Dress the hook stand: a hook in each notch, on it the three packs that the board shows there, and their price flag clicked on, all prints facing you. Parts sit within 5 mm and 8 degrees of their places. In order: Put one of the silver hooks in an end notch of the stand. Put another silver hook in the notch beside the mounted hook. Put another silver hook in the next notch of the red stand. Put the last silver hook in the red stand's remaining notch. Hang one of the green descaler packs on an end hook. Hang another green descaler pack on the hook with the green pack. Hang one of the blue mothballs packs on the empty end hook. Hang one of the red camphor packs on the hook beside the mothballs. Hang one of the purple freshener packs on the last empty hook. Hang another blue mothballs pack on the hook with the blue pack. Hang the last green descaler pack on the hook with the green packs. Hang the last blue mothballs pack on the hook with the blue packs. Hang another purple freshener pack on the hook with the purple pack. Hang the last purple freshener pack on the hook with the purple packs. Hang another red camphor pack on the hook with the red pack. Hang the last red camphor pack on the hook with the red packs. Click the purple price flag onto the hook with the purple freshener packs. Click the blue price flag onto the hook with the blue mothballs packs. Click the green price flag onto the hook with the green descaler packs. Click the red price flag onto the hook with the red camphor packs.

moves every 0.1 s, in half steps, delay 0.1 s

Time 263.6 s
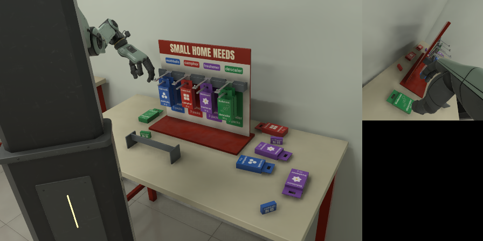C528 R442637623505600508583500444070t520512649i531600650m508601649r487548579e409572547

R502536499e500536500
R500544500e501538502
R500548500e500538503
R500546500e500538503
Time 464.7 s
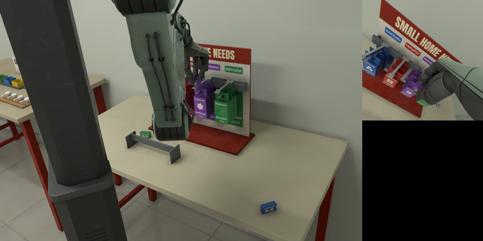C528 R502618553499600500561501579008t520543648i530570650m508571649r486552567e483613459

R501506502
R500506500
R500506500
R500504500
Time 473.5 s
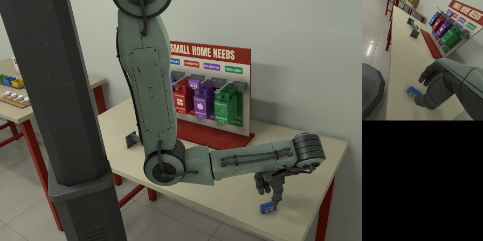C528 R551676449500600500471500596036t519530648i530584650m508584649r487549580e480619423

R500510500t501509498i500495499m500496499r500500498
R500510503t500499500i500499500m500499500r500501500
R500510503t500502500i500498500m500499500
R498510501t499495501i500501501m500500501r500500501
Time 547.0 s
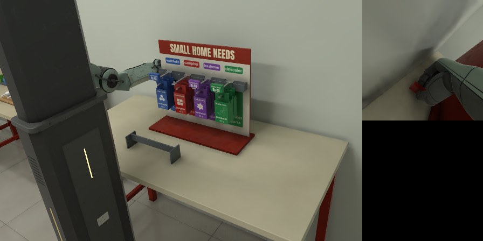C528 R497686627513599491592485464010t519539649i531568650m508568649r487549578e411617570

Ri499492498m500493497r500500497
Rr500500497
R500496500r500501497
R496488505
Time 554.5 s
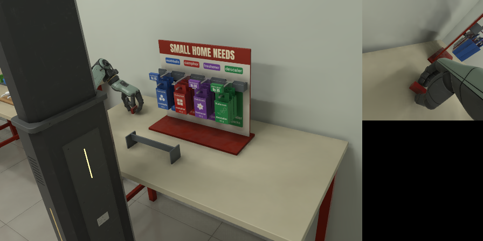C528 R422686642504600497594496465033t519530649i531581650m508582650r487549575e375635565

hold
hold
Rr500500501
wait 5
R500490500e500492497
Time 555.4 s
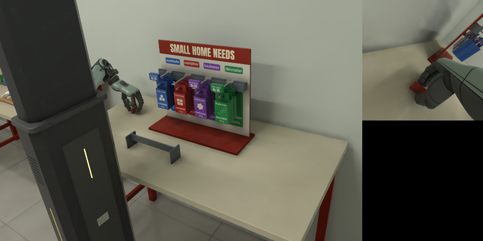C528 R422686642504600497594495465032t520530649i531581650m508582650r487549580e375635565

R500472500e500474497
R500458500e499462498
R500454500e500460500
R500454500e500462500
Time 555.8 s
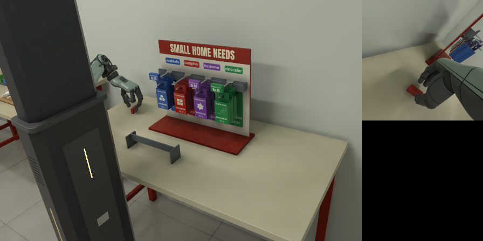C528 R422679642504600497594496466032t520530649i531581650m508582650r487549580e375631565

R500462500e500464497
R500478500e500464497
R499494498500500500500
hold
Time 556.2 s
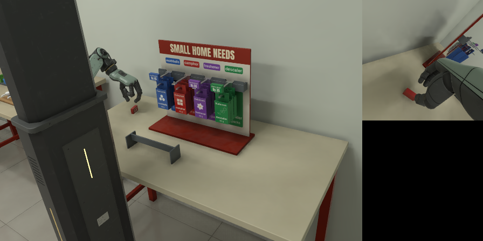C528 R422672642504600497594496466032t520530649i531581650m508582650r487549580e375622565

R500500500
hold
hold
R500498500500492500500
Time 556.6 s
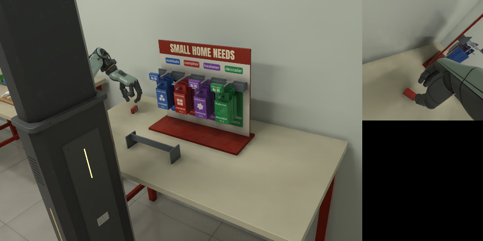C528 R422672642504600497594496466032t520530649i531581650m508582650r487549580e375622565

R500498500500484500500
R499500498500476500500
R500502500501470502500
R500502500501466502500
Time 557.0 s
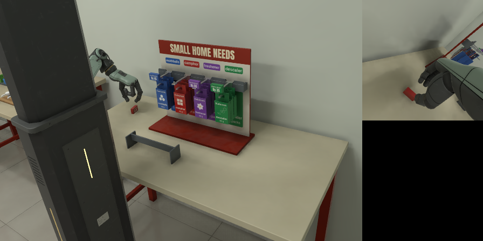C528 R422672642504600498598496480032t520530649i531581650m508582650r487549580e374624562

R500500500501464502500
R501500502501466502500
R501500502500466500500
R498502501500466500500
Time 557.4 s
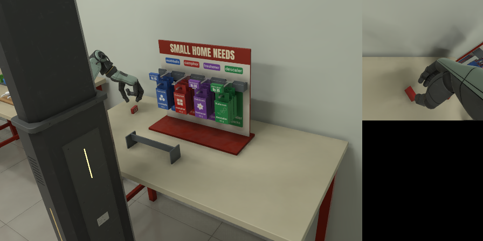C528 R422672642503600499600497506032t520530649i531581650m508582650r487549580e374629554

R500502500501466502500
R500500500501466502500
R500500500501466502500
R500500500501466502500
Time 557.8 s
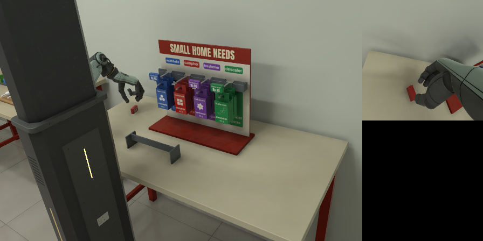C528 R422672642502600500594498533032t520530649i531581650m508582650r487549580e374633547

R500502500500466500500
R500500500500466500500
R500502500500466503500
R501500502501466502500
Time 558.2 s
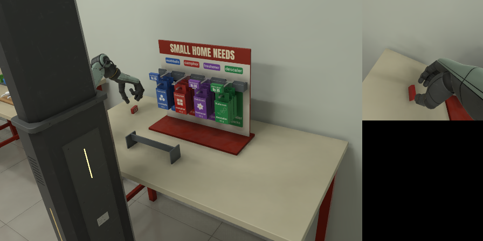C528 R422673642502600500582499557032t520530649i531581650m508582650r487549580e375635542

R503500500501468502500
R502500499501466502500
R500500500501466502500
R500502500500466503500
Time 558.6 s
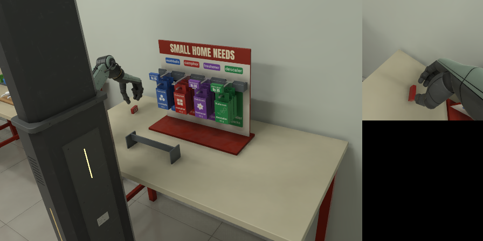C528 R422673642501600500564499576032t520530649i531581650m508582650r487549580e377636538

R501502502500466503500
R501502502501466502500
R500502500501468502500
R500502500500468500500
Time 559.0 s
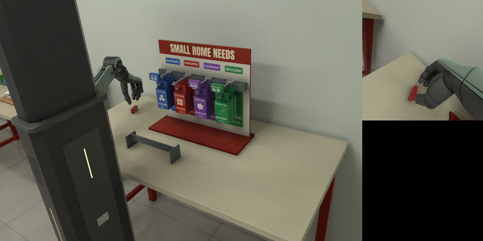C528 R422673643500600500542500591032t520530649i531581650m508582650r487549580e379636537

R498500501500466500500
R500500500501466502500
R500502500501466502500
R500502500500466500500
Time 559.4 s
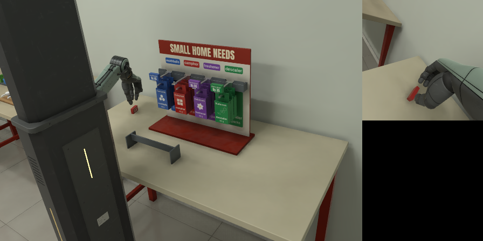C528 R422674643500600500517500599032t520530649i531581650m508582650r487549580e382635538

R500500500500466500500
R500500500498466501500
R501502502498466501500
R501502502501466502500
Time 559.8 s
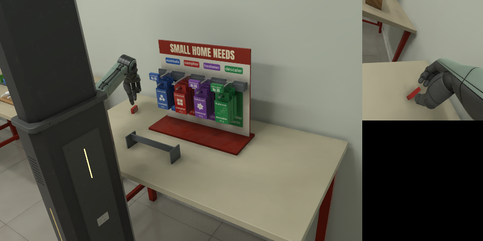C528 R422674643500600499490500599032t520530649i531581650m508582650r487549580e386634541

R500502500501466502500
R500500500500466500500
R500500500498466501500
R500500500498468501500
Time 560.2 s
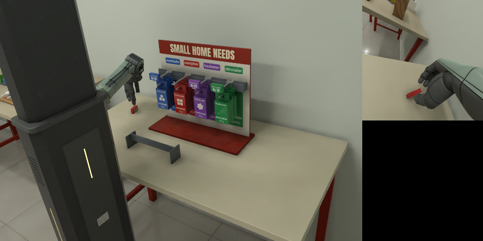C528 R422674643500600500464500593032t520530649i531581650m508582650r487549580e391630545

R500502500500468500500
R500502503500466500500
R500500503500466500500
R500502500500466500500
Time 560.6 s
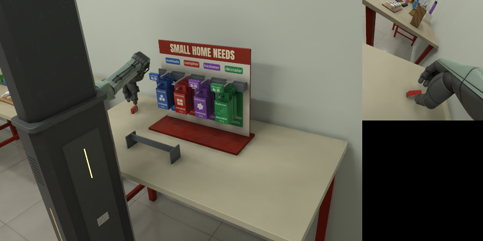C528 R422675644500600500441500581032t520530649i531581650m508582650r487549580e396626550

R500504500500466500500
R501502502498466501500
R498502501498466501500
R498502501500466500500
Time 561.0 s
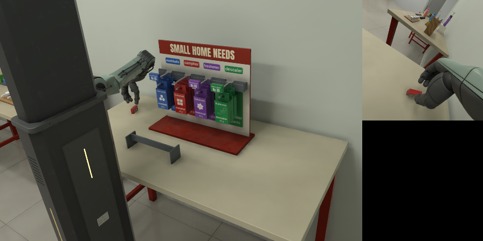C528 R422676644500600499421500562032t520530649i531581650m508582650r487549580e400620557

R500500500500468500500
R500498500500474500500
R500500500500480500500
R500500500
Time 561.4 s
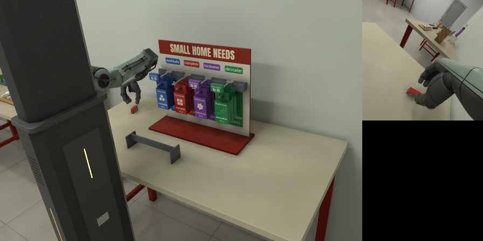C528 R422676644500600500410500543032t520530649i531581650m508582650r487549580e404614564

hold
hold
hold
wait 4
R500502500
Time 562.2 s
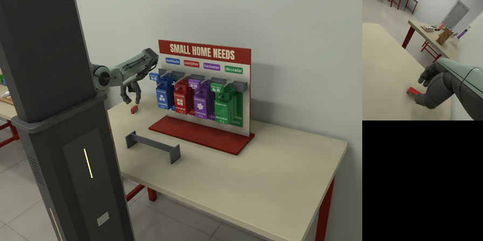C528 R422676644500600500409500541032t520530649i531581650m508582650r487549580e405612565

R500508500500498500500
R500510500
R500512500
R500510500
